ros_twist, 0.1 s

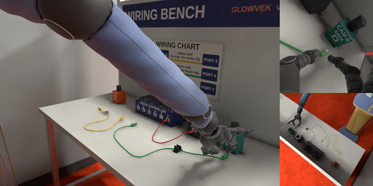R 814 -762 57, 72 11 -68, 58 -64 51, 75, tips 0 -28 177, 15 123 158, -15 14 178. Base. Camera 36 -1150 518, 63 73 -28, 76 -65 1

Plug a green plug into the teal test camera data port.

twist: {linear: {x: -0.009, y: -0.004, z: 0.001}, angular: {x: 0.94, y: -0.27, z: -0.73}}
gripper: {position: 0.076}
thumb: {thumb_x: 0.000, thumb_y: 0.000, thumb_z: 0.000}
index: {index_x: 0.000, index_y: 0.000, index_z: 0.000}
middle: {middle_x: 0.000, middle_y: 0.000, middle_z: 0.000}
cmd_vel: {linear: {x: 0.000, y: 0.000}, angular: {z: 0.00}}
